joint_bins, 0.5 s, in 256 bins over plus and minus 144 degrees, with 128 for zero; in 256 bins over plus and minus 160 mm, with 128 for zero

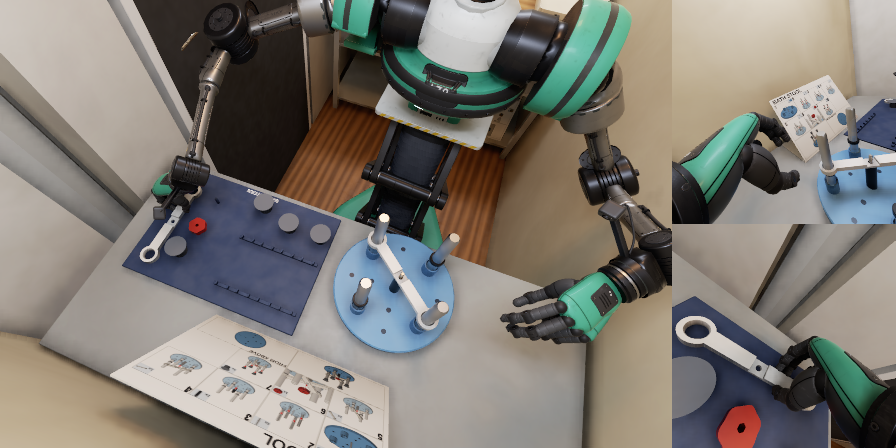R joints 56 65 -68 85 40 -86 111, 486 -508 25, 0 0 -100, 6 -100 0, 19, tips 15 30 124, 24 64 125, 6 64 125, -10 40 59, -21 40 53. L joints 3 41 22 120 83 -65 -6, 471 268 246, 26 -53 -81, -85 28 -45, 46, tips 15 -16 124, 24 -76 126, 6 -77 125, -10 -40 66, -22 -39 59. Torso joints 278. Base. Camera 715 36 804, -42 -17 -89, -43 90 2

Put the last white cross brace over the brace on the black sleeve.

131 132 132 133 131 123 125 11 128 128 128 128 128 128 128 128 128 128 129 126 128 129 127 136 129 121 127 126 127 148 117 128 127 128 128 127 127 128 128 128 128 128 128 128 128 128 128 128 128 128
